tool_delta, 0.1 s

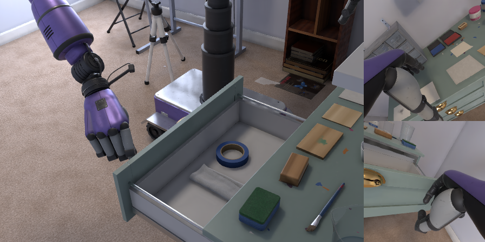R -210 891 970, 28 93 -23, 21 -30 -93, 12, tips 30 55 196, 30 110 198, 11 76 130, -17 70 116, -37 69 104. L 601 624 1285, 0 100 0, -76 0 65, 168, tips 26 19 216, 37 -182 218, 7 -183 219, -22 -184 213, -49 -181 180. Camera 979, -4 61 79, 100 6 0

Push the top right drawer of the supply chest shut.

R508513506500500500500t500500500i500500500m500500500r500500500l500499500 L500500500500500500500
